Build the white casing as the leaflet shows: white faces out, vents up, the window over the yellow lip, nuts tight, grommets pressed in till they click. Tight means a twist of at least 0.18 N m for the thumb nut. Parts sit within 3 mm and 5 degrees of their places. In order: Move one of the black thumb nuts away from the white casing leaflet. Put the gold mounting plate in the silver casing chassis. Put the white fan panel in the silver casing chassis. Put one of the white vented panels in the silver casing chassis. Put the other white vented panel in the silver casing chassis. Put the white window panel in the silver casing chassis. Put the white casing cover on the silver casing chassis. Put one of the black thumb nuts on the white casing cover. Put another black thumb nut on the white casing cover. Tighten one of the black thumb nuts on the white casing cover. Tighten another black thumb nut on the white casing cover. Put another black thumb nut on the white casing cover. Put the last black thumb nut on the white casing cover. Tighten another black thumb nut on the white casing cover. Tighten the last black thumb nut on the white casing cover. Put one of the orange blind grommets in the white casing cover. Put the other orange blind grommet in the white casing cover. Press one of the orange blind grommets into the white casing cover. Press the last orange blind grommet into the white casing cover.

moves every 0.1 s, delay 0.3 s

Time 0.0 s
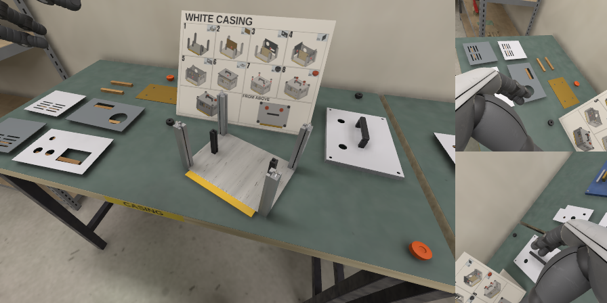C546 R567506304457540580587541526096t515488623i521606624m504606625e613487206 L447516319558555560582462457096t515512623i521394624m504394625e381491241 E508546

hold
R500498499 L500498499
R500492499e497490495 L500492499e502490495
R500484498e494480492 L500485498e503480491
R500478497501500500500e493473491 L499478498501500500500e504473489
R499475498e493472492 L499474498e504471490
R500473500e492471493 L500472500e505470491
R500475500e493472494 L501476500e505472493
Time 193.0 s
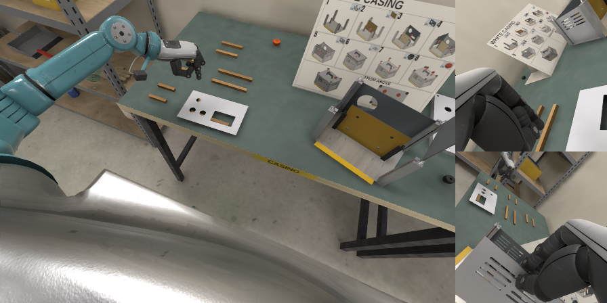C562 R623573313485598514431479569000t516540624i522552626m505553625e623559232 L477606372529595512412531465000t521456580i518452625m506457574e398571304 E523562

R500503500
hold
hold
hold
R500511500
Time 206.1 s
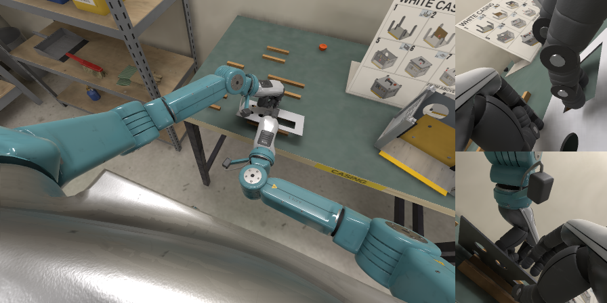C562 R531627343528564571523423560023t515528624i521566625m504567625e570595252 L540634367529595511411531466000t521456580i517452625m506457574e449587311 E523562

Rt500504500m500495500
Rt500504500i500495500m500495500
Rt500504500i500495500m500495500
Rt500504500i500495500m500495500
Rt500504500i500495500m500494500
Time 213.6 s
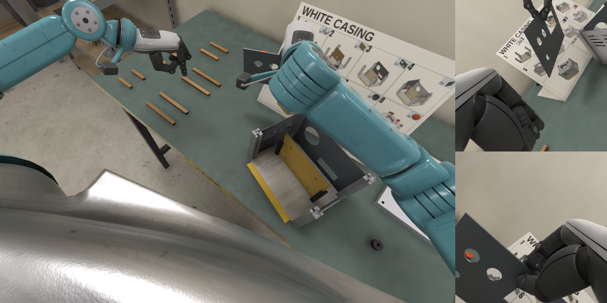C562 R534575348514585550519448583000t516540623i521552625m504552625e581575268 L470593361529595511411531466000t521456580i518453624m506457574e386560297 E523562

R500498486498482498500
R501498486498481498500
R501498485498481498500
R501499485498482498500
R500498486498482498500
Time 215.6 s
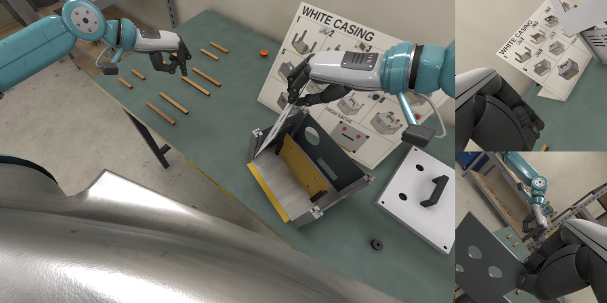C562 R533572317472593525415464538000t516540624i520552625m504552625e617554249 L470593361529595511411531466000t521456580i518453624m506457574e386560297 E523562

R499498486498482498500
R499498486498481498500
R499498486498481498500
R499499487498482497500
R499499487498482497500e492494512
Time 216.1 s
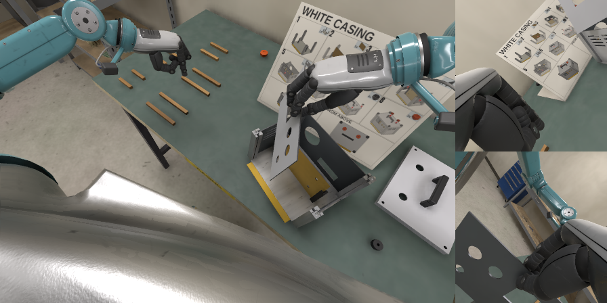C562 R532572309470594512405469507000t516540624i520552625m504552625e614555253 L470593361529595511411531466000t521456580i518453624m506457574e386560297 E523562

R499498486498482497500
R498498486498482497500
R498499487498483498500
R499499489498484498500
R499499491498488498500
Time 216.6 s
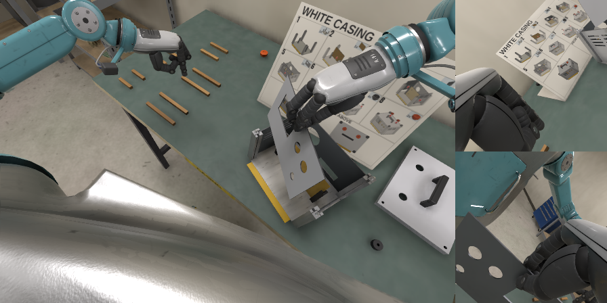C562 R532571301472596499407473476000t516540624i520552625m504552625e610553259 L470593361529595511411531466000t521456580i518453624m506457574e386560297 E523562

R499499494499491498500
R500499496
hold
R500500500
hold
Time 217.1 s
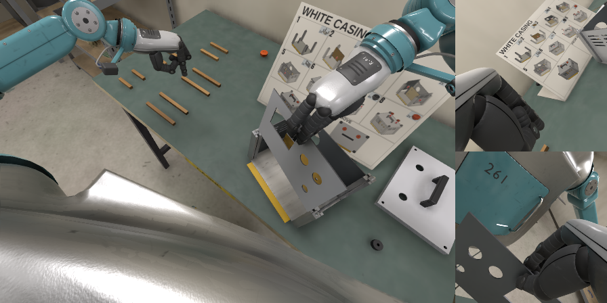C562 R532571295477597490415475454000t516540624i520552625m504552625e605552264 L470593361529595511411531466000t521456580i518453624m506457574e386560297 E523562

hold
R500499500500499499500
R499498499501497497500
R498498499502496496500m500497498
R498499499502496495500
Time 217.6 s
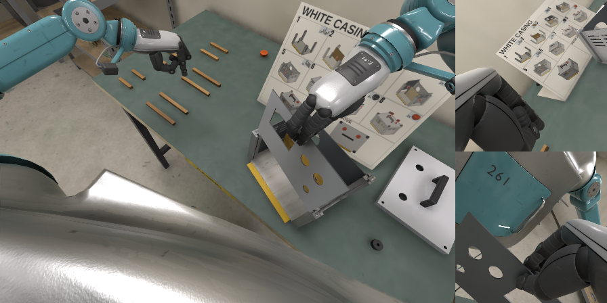C562 R532571295477597489415475453000t516540624i520552625m504552625e605552264 L470593361529595511411531466000t521456580i518453624m506457574e386560297 E523562

R499500499502497496500
R499500500502498497500
R500500500501498498500
hold
R500499500
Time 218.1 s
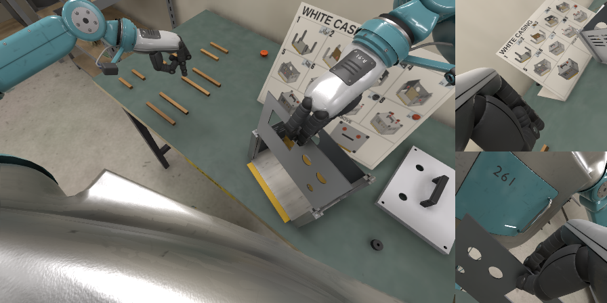C562 R531570295484598491417482448000t516540624i520552625m504552625e603549267 L470593361529595511411531466000t521456580i518453624m506457574e386560297 E523562

hold
hold
hold
R500506500501502498500
R500510499501503497500
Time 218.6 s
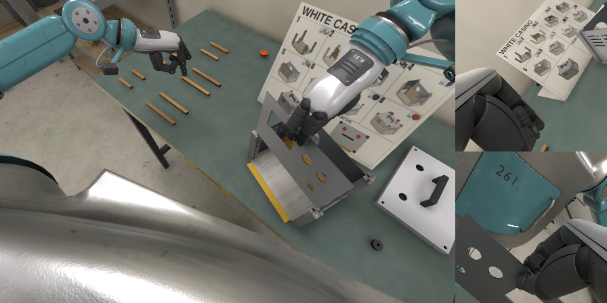C562 R531570295486599492417484446000t516540624i520552625m504552625e602549268 L470593361529595511411531466000t521456580i518453624m506457574e386560297 E523562

R500508499
hold
hold
hold
R500502500500501499500
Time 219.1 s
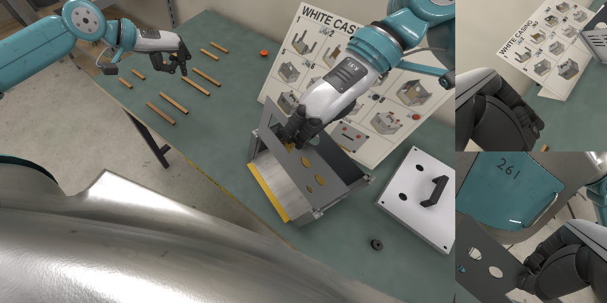C562 R531573295489599493416487448000t516540624i520552625m504552625e603550267 L470593361529595511411531466000t521456580i518453624m506457574e386560297 E523562

R500505500
R500507500
R500506500501500500500
R500506500
R500505500e502499499
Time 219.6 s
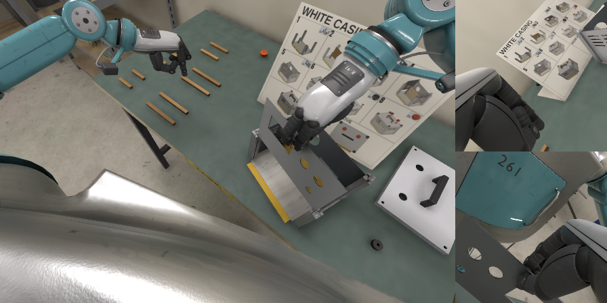C562 R531575295489599493415487449000t516540624i520552625m504552625e603550267 L470593361529595511411531466000t521456580i518453624m506457574e386560297 E523562

R500503500
hold
hold
R500511500
R500522500
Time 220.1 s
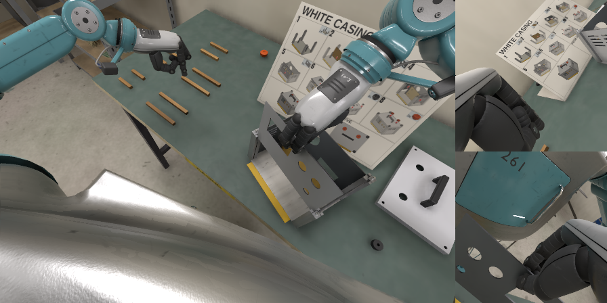C562 R531577295489599494415488449000t516540624i520552625m504552625e604551266 L470593361529595511411531466000t521456580i518453624m506457574e386560297 E523562

R500528500
R500529500
R500530500
R500530500t500512495
R500530500
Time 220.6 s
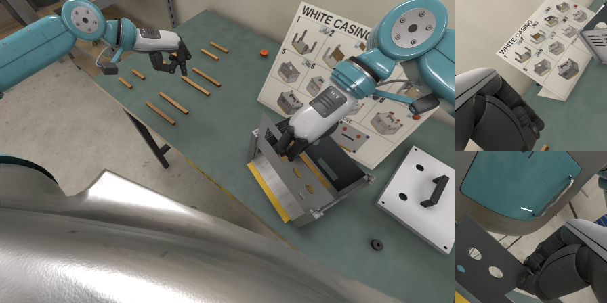C562 R531586295489599494415488449000t516540624i520552625m504552625e603555265 L470593361529595511411531466000t521456580i518453624m506457574e386560297 E523562

R500528500
R500522500e498507497
R500516499e499503499
R500512500500500500500
R500510500
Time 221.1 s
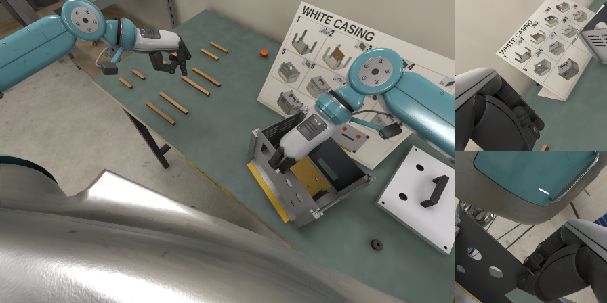C562 R531602295489599493415488449000t515540624i520552625m504552625e602563262 L470593361529595511411531466000t521456580i518453624m506457574e386560297 E523562

R500506500
hold
hold
Rt500506498i500495498m500498499
Rt501500500i500499500m500499500
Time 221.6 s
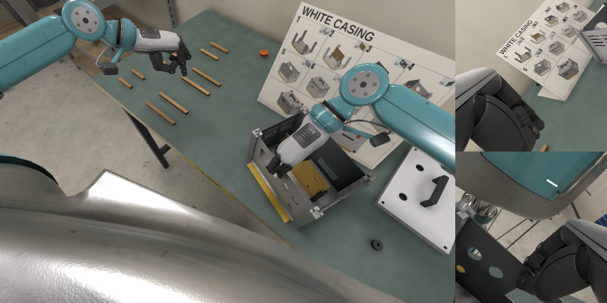C562 R531607295489599493415487449000t515540624i520552625m504552625e602565261 L470593361529595511411531466000t521456580i518453624m506457574e386560297 E523562

Rt500499500i500501500m500501500
Rt500499500i500502500m500502500
Rt500498500i500502500m500503500
Rt500497500i500503500m500503500
Rt500492500i500508500m500508500
Rt500494500i500508500m500508500
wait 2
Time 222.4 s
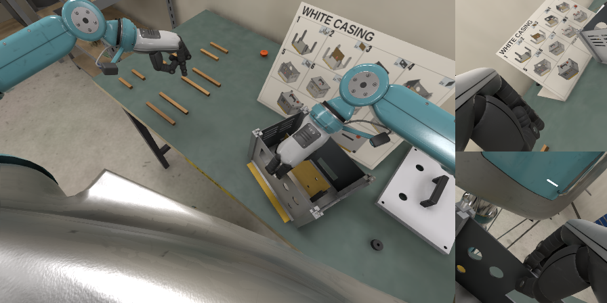C562 R531607295489599493415488449005t515536624i520556625m504556625e602565261 L470593361529595511411531466000t521456580i518453624m506457574e386560297 E523562

Rt500499500i501501500
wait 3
E492498
E470492
E437483
E405475
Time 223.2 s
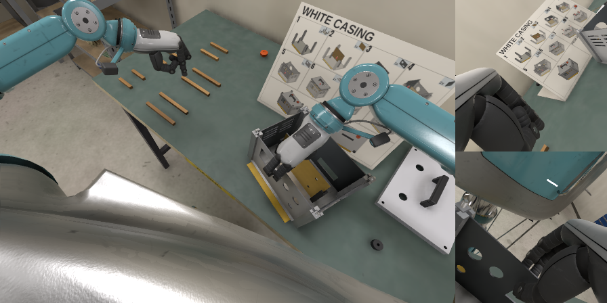C562 R531607295489599493415488449018t515531624i521563625m504563625e602565261 L470593361529595511411531466000t521456580i518453624m506457574e386560297 E523562

E381468
E371466
E377468
E399473
E434482
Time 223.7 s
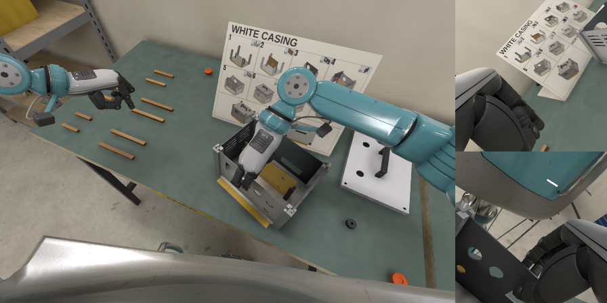C556 R508609300492599490438488423018t515531624i521563625m504563625e586567293 L429595341524595520428531438000t521456580i518453624m506457574e371561253 E503556

hold
hold
hold
hold
hold
